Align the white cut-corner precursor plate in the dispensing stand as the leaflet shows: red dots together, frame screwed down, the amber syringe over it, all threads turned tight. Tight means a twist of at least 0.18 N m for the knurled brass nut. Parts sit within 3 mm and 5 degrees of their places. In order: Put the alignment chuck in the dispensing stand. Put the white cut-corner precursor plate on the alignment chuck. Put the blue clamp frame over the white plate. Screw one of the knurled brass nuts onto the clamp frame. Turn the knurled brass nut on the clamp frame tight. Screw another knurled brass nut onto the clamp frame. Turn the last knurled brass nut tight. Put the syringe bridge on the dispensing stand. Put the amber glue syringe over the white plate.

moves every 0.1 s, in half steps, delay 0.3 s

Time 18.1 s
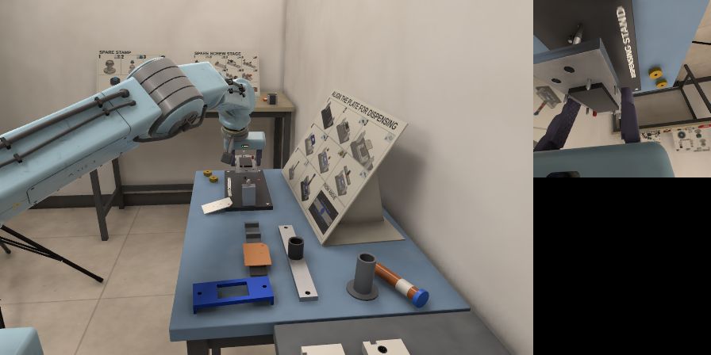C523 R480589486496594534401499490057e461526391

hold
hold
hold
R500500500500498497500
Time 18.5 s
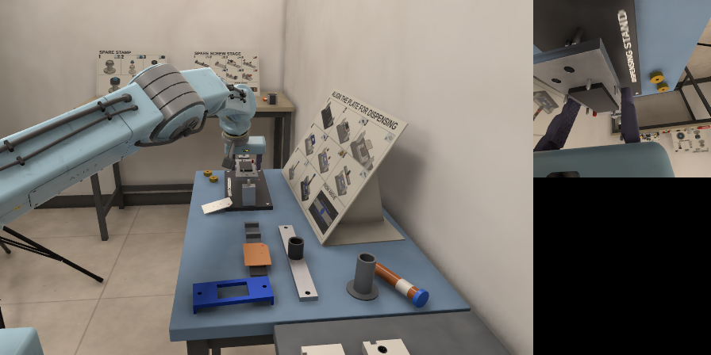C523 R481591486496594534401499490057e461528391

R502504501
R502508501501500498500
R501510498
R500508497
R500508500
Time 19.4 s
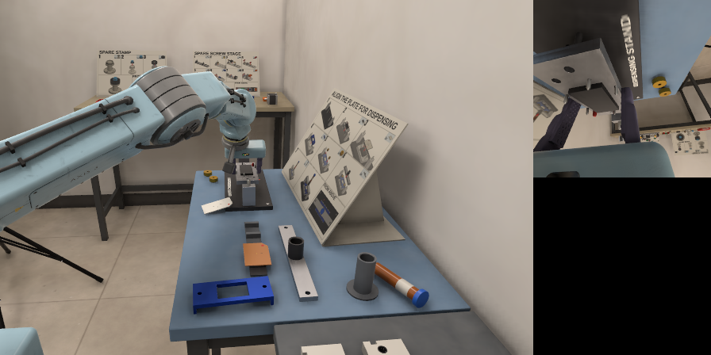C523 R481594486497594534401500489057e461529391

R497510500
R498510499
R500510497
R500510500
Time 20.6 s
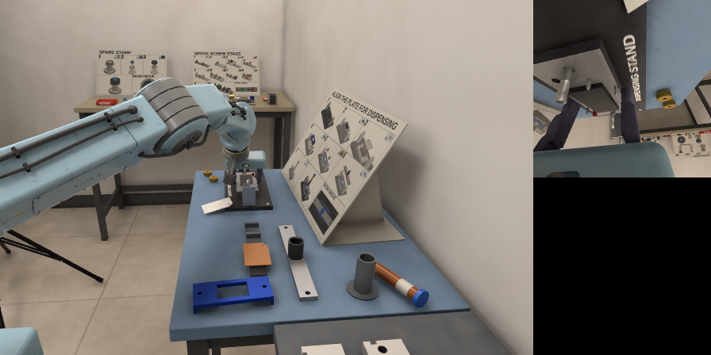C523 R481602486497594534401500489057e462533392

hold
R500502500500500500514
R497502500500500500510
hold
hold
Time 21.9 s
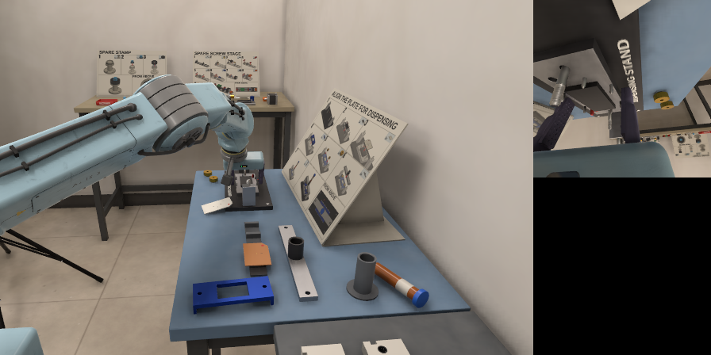C523 R480601486497594534401500489067e462531392

R474460475507554498495e445394490
R474476472508558497500e426404503
R478490470507558495500e420426510
R476498469507558495500
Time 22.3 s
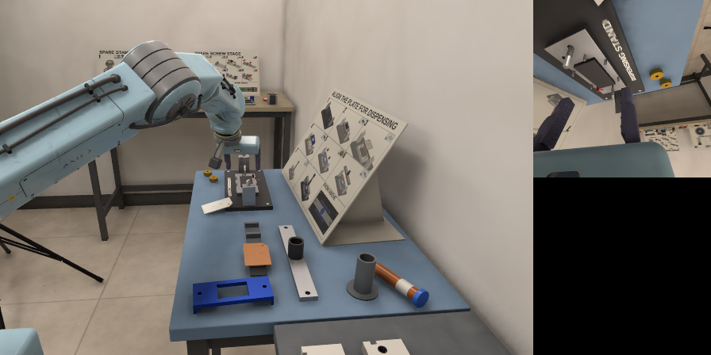C523 R477588483505593537401501511067e459517388

R479502466505560494500
R479502463504562493500
R479512460504564493500
R477526456503568490500
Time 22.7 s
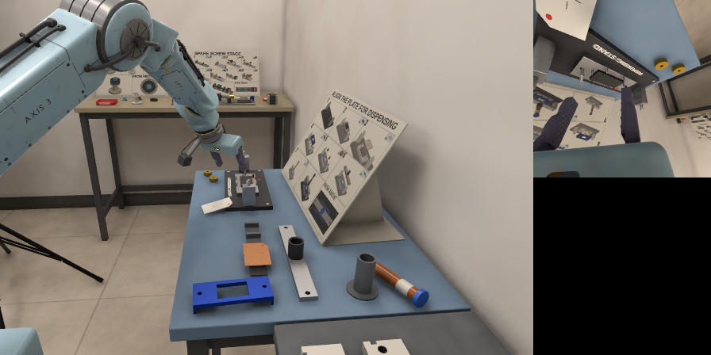C523 R472585477524590536415502552062e442499389

R479540460502560491500
R484550473501542493500
R494548482498524496500
R497534495498508499500
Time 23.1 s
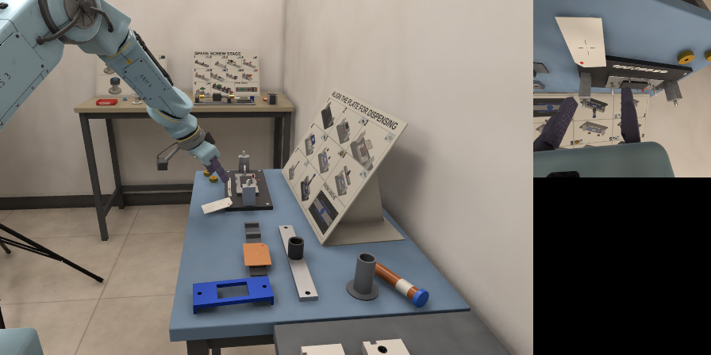C523 R467588467544587522450503587062e422494396

R500518497500502500500
R498508499
hold
hold
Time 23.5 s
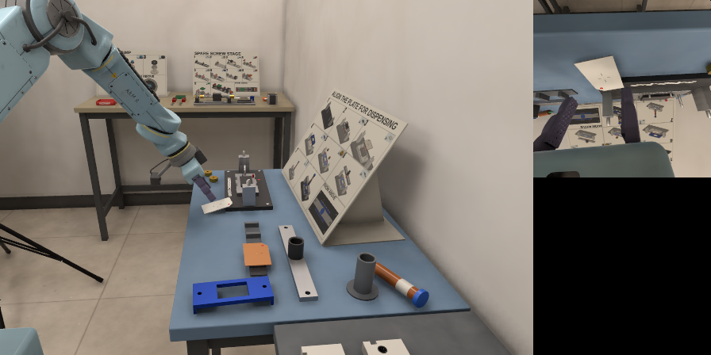C523 R465597463550585512469504595062e414499402

hold
R505506504
R509514505
R515524507
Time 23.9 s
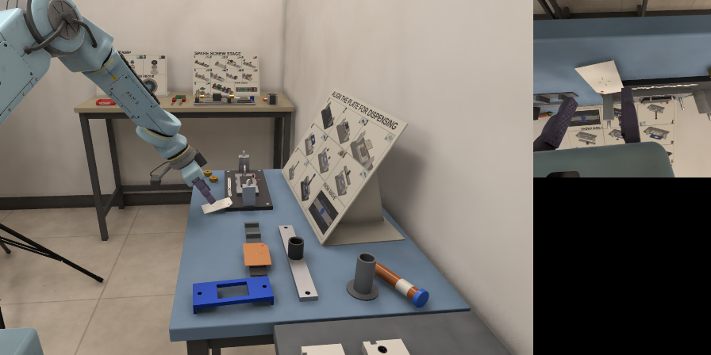C523 R465598463550585512469504595062e414500402

R518530507
R516528503
R511516499
R507506495
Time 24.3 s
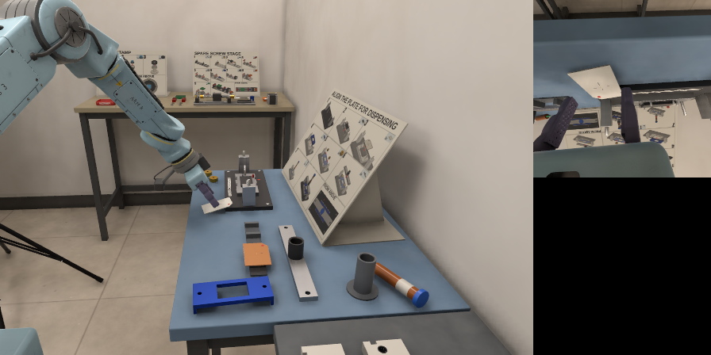C523 R467602464550586512469504595062e415503403

R504502495500500500460e511498496
R501500498500500500460e510496495
R501500498500500500460e501498498
R500500500500500500460
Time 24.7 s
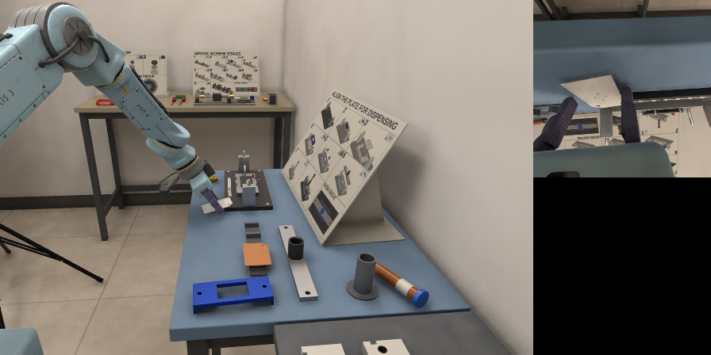C523 R470605464550586512469504595062e417506405

R500500500500500500490
R500500500500500500490
R500498500500500500490
R496488502502498501500
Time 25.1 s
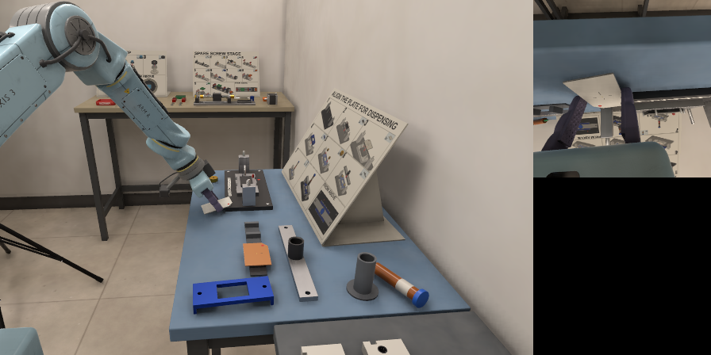C523 R470605464550586512469504595049e418505404

R493476505502494501500
R482454511499480502500
R473436519498464506500
R468438528498446509500
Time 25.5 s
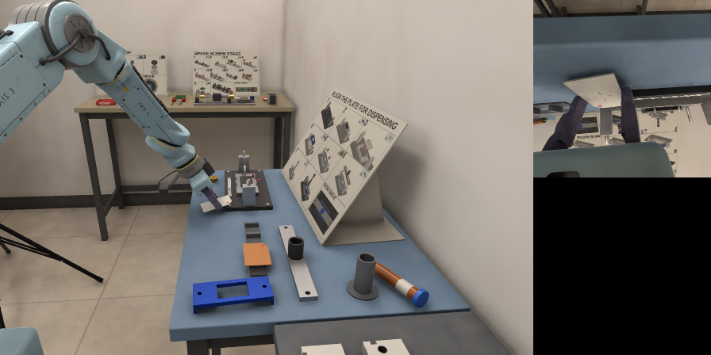C523 R469603464550586513468504595048e418504404

R471454536497432510500
R487478536495432509500
R504494535493436508500
R515502534493438508500
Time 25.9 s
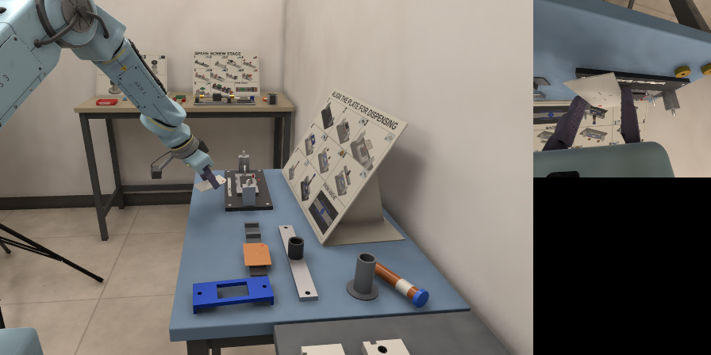C523 R463591469539588526439503579048e422496397

R529502530495444506500e600554478
R539502528496448505500e592564482
R547502528495450503500
R552504529495454503500
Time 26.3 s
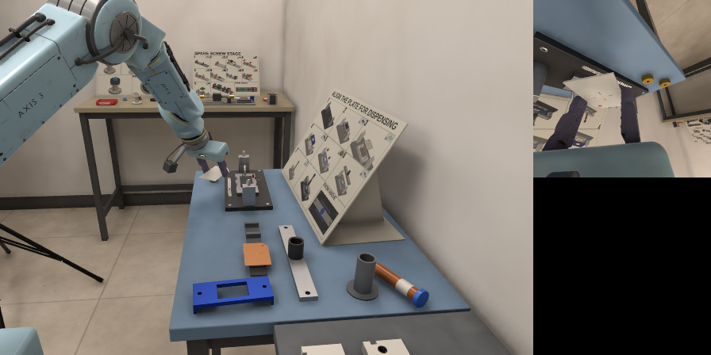C523 R464589477519591536409502542048e440499391

R558506531495456503500
R553518524496464502500
R536532513497476500500
R519534506498486499500
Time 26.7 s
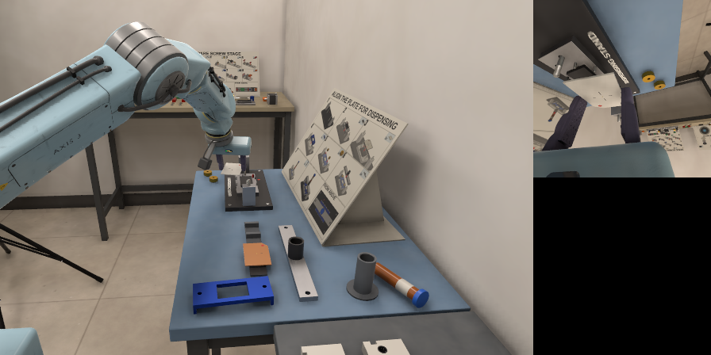C523 R475590483503593536400501506048e456514389

R507530504
R502518501500500500500
R500508500
hold
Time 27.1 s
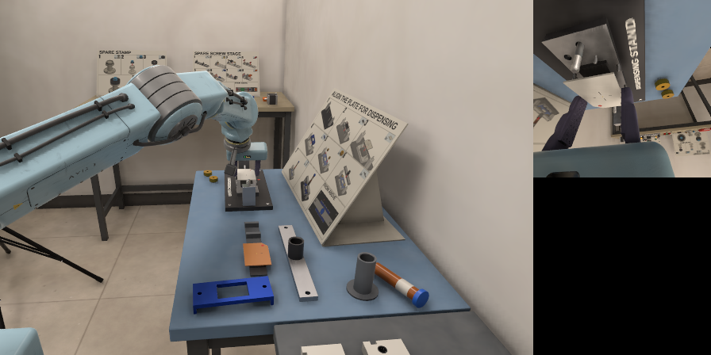C523 R482596486496594534401500489048e460528393

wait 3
R500500500498500499500
R500502500
R500506500498498499500
R500508500
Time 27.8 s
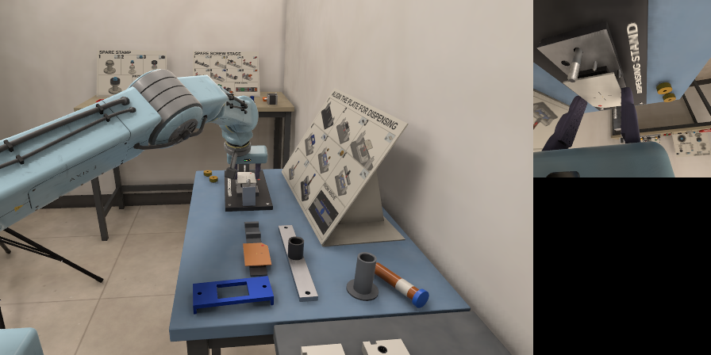C523 R482598486496594534401500490048e460530393

R500510500
R500508500
R500506500
hold
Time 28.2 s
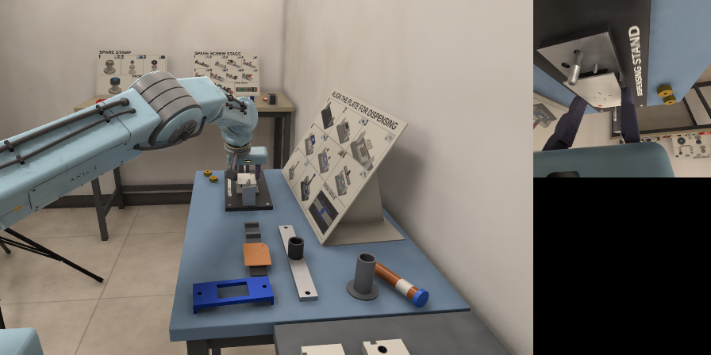C523 R482599486497594533401501489048e459531394

hold
R500502500500500500514
R498502499500500500510
hold
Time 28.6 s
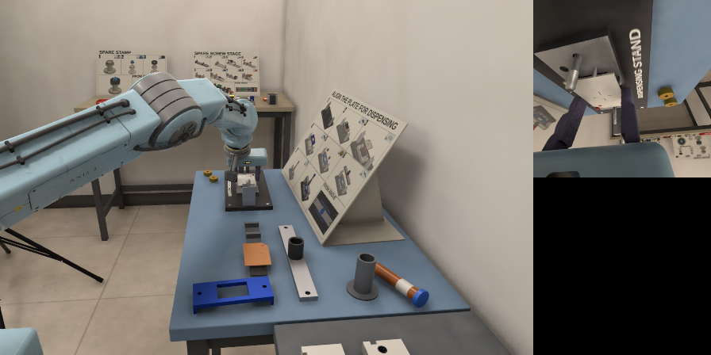C523 R482600486497594533401501489048e459531394

hold
R497500500
R494500500
R493498499
R496488499
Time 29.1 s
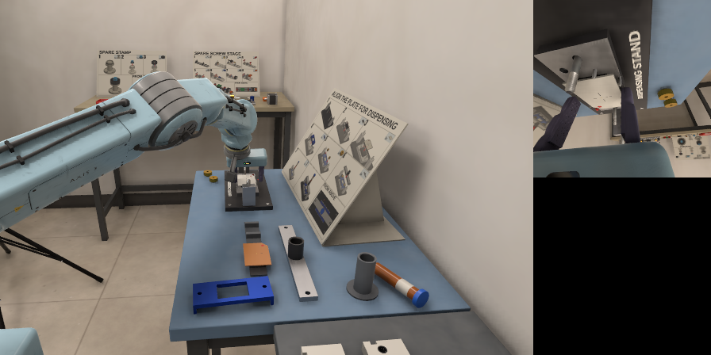C523 R482600486498594533401501489059e459531394

R500472494498504499500
R501452480494510500500
R501438462490516499500
R505446439484526500500e500430466
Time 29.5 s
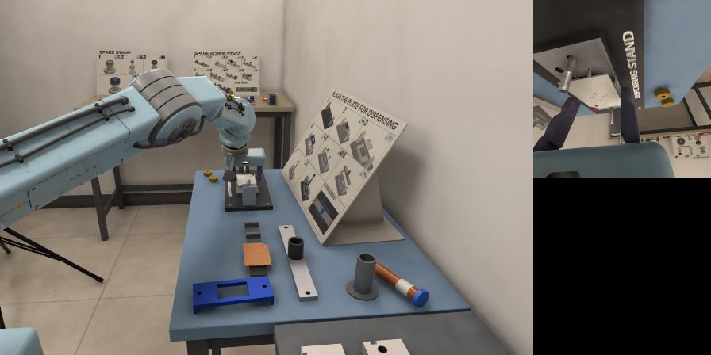C523 R481599486497594533401501489059e459530394

R504464422480534501500
R506486405476540503500
R506498395475544505500
R508502396475544508500
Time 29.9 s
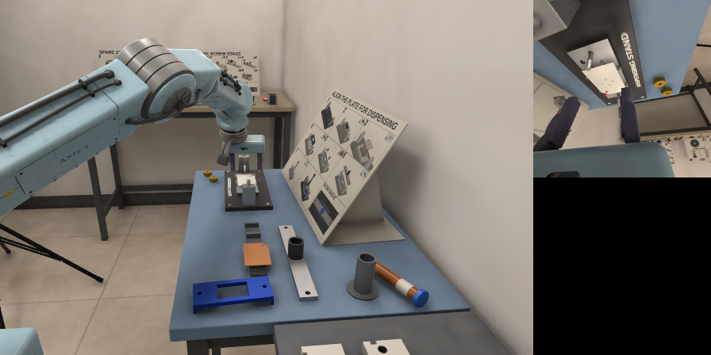C523 R481588478502596526400501502059e459517389

R512502394474544509507
R509502394474544512500e510470461
R508502393477546514500
R508502393478546516500
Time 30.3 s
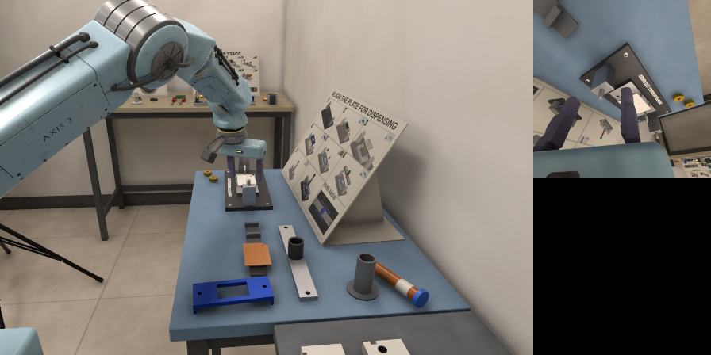C523 R483586456504600508406501533059e458504380

R507500390479546519500
R508498393480544520500
R510498393482544521500
R511498396486544522500e528488440
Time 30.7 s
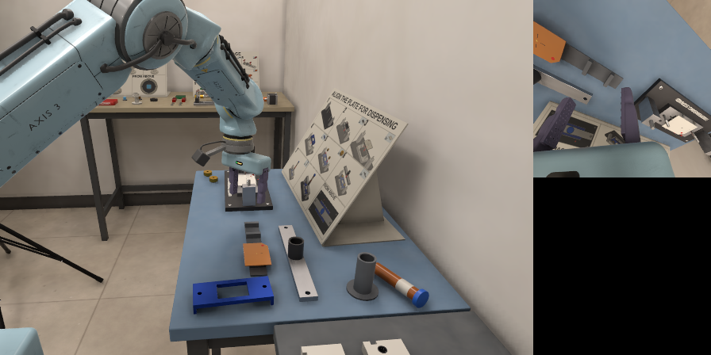C523 R484586432493599491423501564066e460497371

R512500397488544524500e531494437
R514504398488544524500e529496438
R512512407492540522500e528502443
R510528421494532519500e529512451
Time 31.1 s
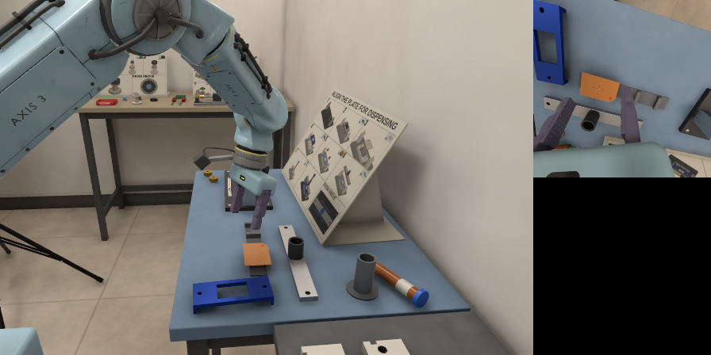C523 R486585409474595484448500586066e465492359

R506540441495522515500
R501546469498514509500
R499544483499508504500
R500528494
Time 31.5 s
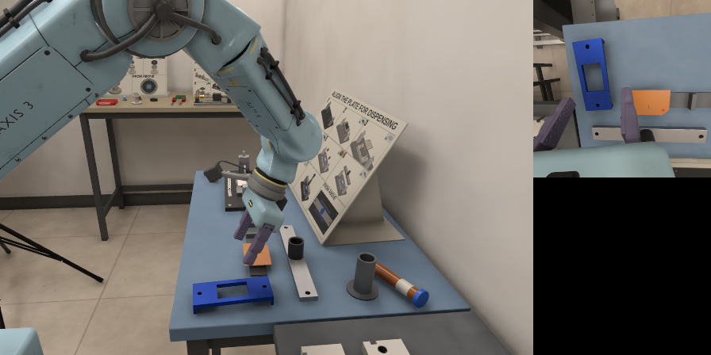C523 R489589389455589489476500597066e471492346

R500512497
R501504498
hold
R500500500
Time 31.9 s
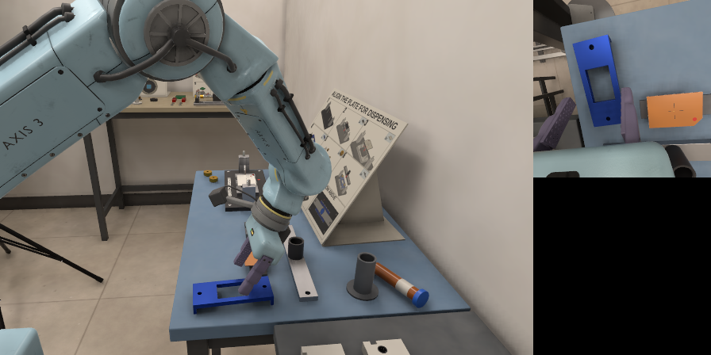C523 R489597384451587491483500599066e475497344

hold
R499502502
R496506499
R493514496
R487522497
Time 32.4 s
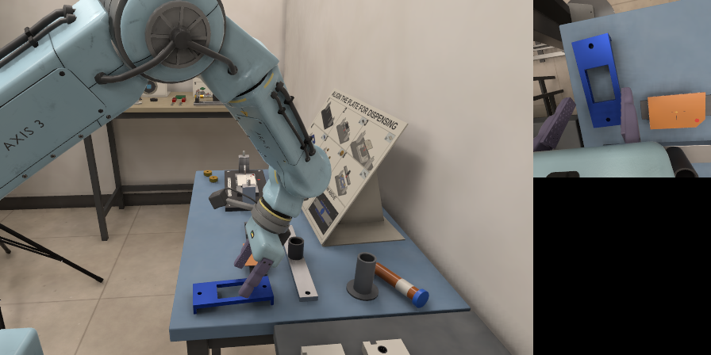C523 R489598384451587491483500598066e475497344

R484528497
R487524497500498500500
R491516495
R497508495500500500500
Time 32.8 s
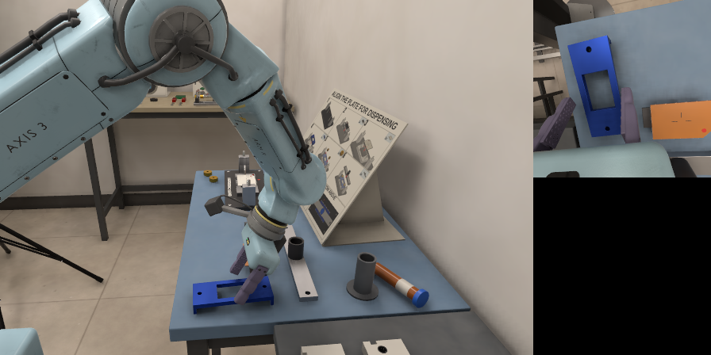C523 R487601384451587491483500598066e475498344

R500502494500500500460
R501500496500500500460
R500500497500500500460
R500500500500500500460
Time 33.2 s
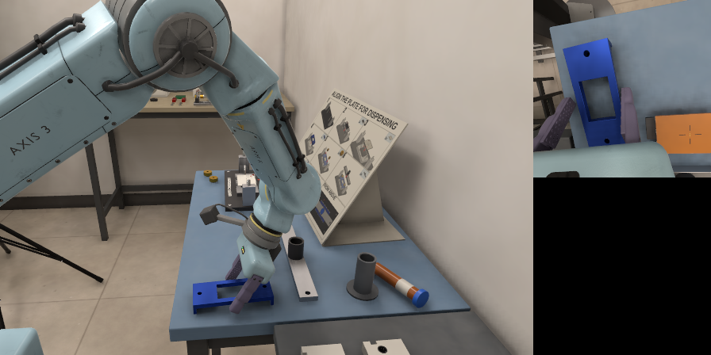C523 R485604382451587491482500598066e476499345

R500500500500500500490
R500500500500500500490
R500496500500500500490
R500488503500502500500
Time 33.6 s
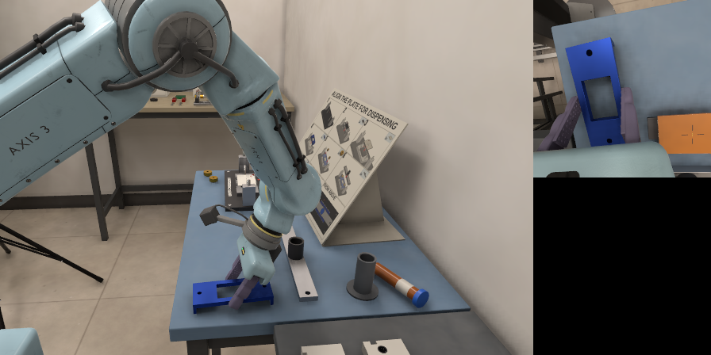C523 R485604382451587491482500598053e476499345

R501472511500506500500
R502450531500512500500e486478498
R504430551500520500500e479472503
R507422575500532500500e477476514
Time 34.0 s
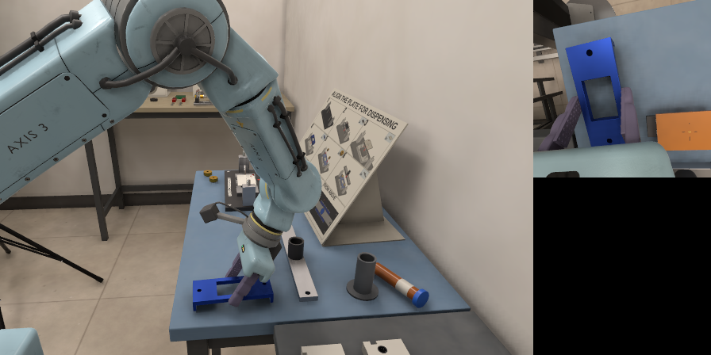C523 R485603383451587492483500599053e476499344

R509426597500540500500
R508444613500546500500
R509466616502548501500
R511484613502550501500
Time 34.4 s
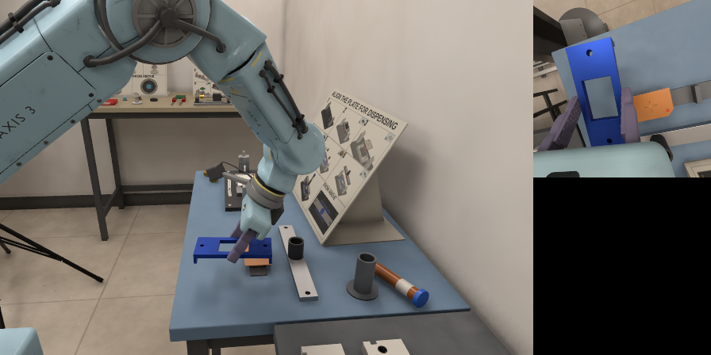C523 R487587396450587501503500600053e471493346

R511494610500550500500
R512498608501550498500e494524547
R513496611501550498500e492526549
R512498608500550500500
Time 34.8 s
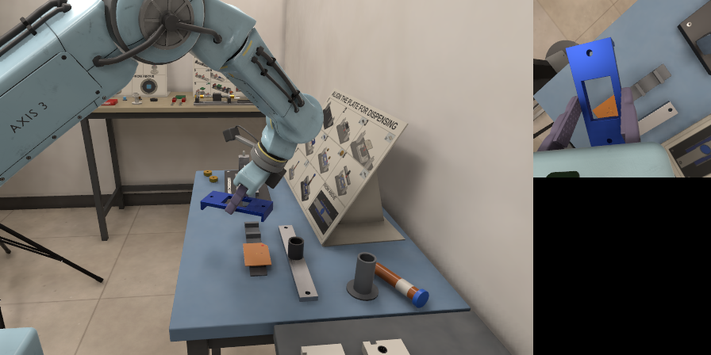C523 R489581421453586519538501592053e468494356

R511500607501550498500
R509504608501550498500
R509502608501550498500
R509502606501550498500
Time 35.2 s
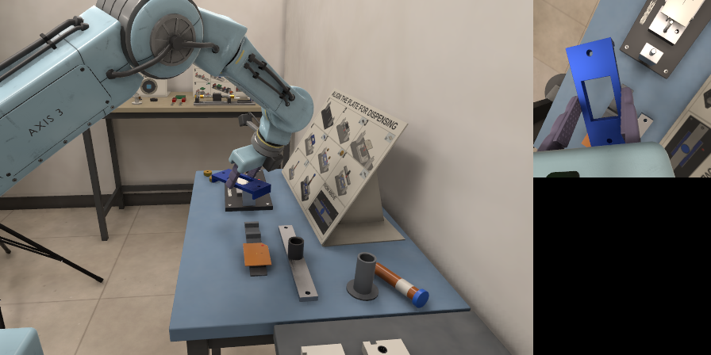C523 R491580445464587534570501572053e465500367

R511502604501550498500
R507504596500546500500
R505508586500542500500
R505520565501532498500
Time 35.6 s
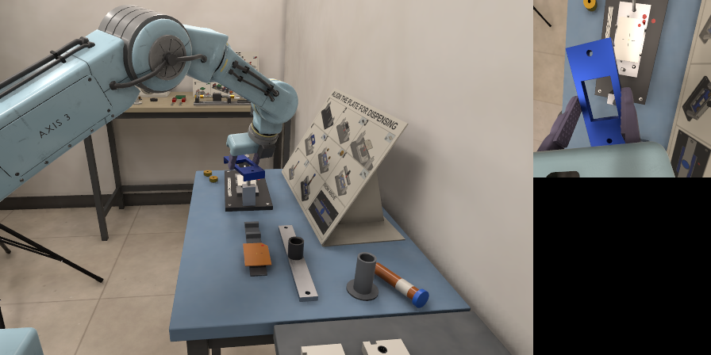C523 R493580468479587545591500541053e459507382

R505534544501520498500
R505546525501510498500
R502550510501504498500
R502538501
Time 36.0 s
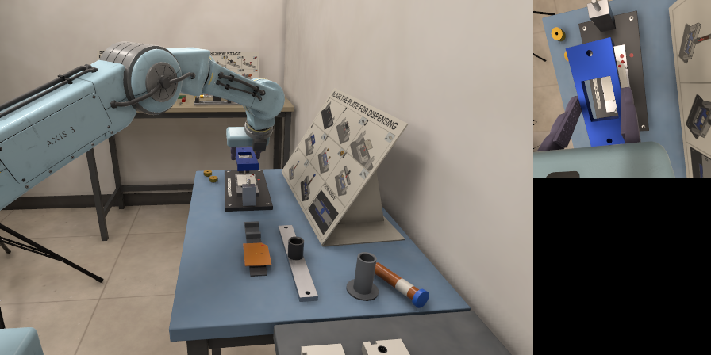C523 R494583485492587549599501514053e452518394

R500522500
hold
hold
hold
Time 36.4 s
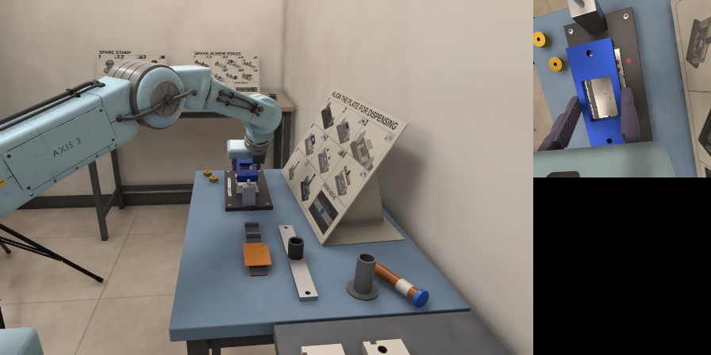C523 R495591488495586550599500511053e452525398

hold
R500504500
R500508500499502502500
R500512500
R497510500500500500500
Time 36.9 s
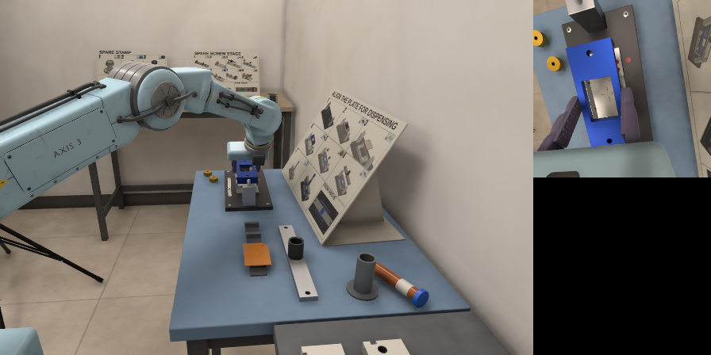C523 R494592488494586550599500511053e452526398

R497510500
R500510500
R500512500
R500510500
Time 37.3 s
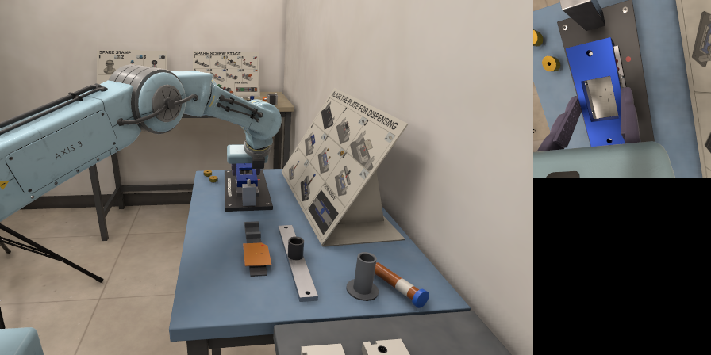C523 R494595488495587550599500511053e452527398

R500510500
R500510500
R500508500
R500506500
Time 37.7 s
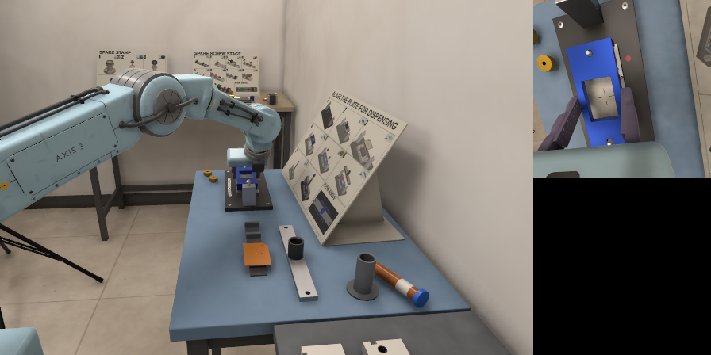C523 R494597488494587550599500511053e453528398

hold
hold
R500504500500500500515
R501504498500500500510
hold
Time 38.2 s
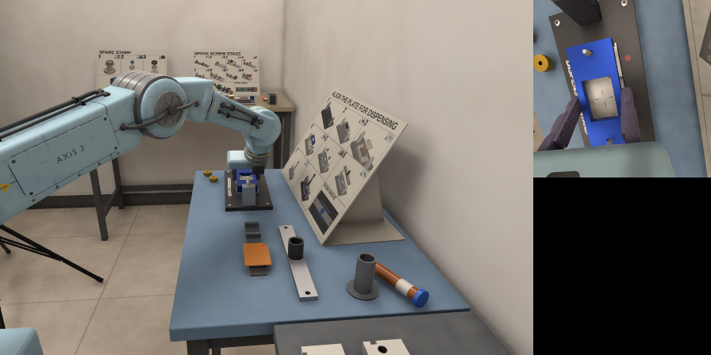C523 R494598488494587550599500511053e453529399

hold
R502498501
R504500501
R506498500
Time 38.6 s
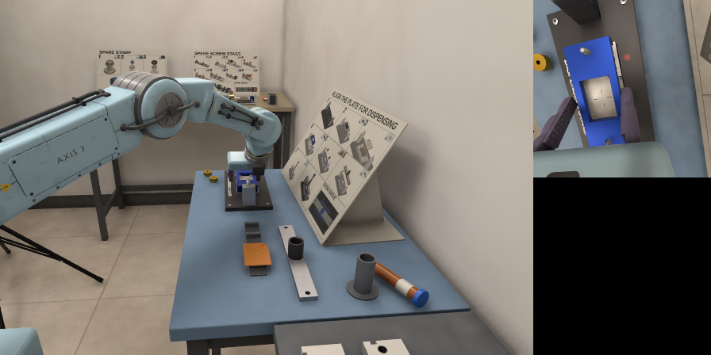C523 R495599488494587550599500511063e453529399

R506486500
R502474501
R490462505503500500500
R478460513
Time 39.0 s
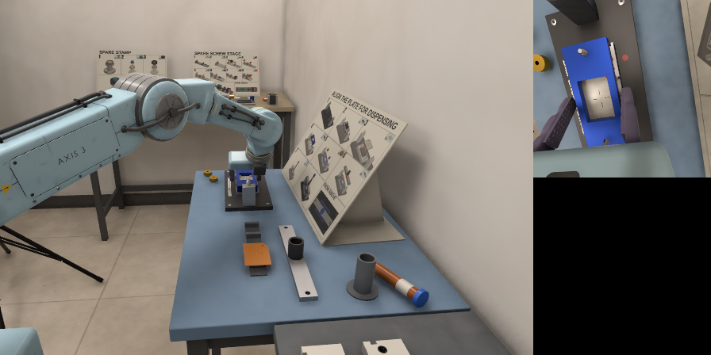C523 R495598488494587550599500510063e453530399

R458472524507500501500e486472501
R439490537511498502474
R421496548514498502500
R408496555517498502500
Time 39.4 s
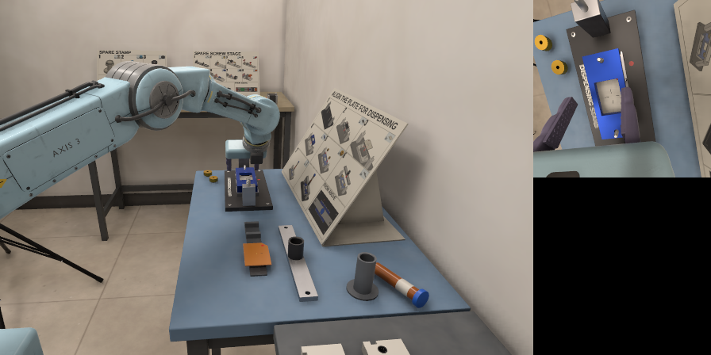C523 R492590490495585552599500510063e451526398

R407500552517498502500
R423506547516500503500
R440520536511500502500
R458536522507498501500
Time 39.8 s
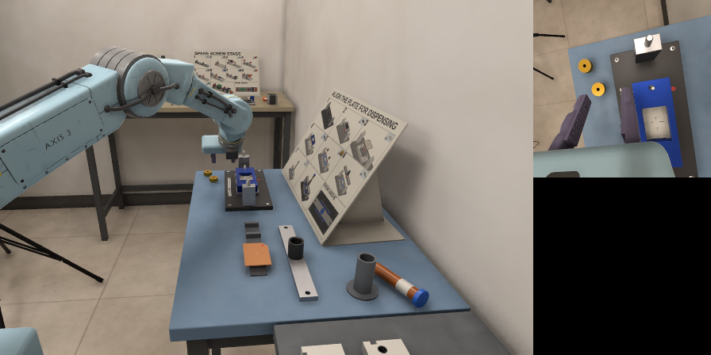C523 R474590501493579561599500512037e446521400

R481538510506498500500
R495534503503500500500
R502520501
hold
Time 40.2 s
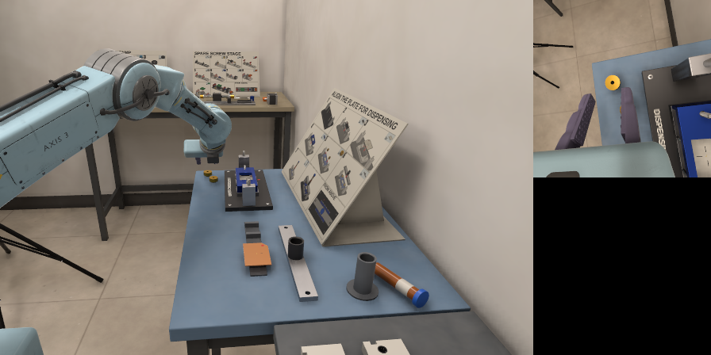C523 R462595507491574567599500513037e441522403

hold
hold
R500502500
R499506504
R498512511
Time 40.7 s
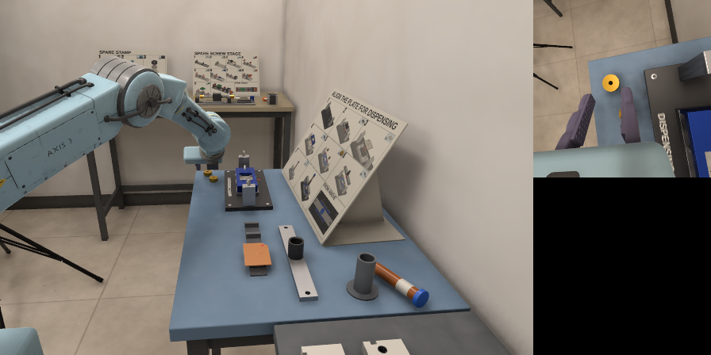C523 R462599508492573567599500512037e442525404

R499520520
R498524524
R496522520
R494514513
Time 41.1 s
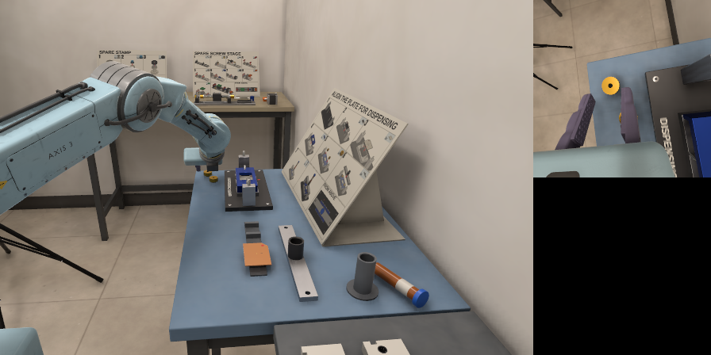C523 R462601509492573567599500512037e442528405

R496506505
R494504500502500501463
hold
hold
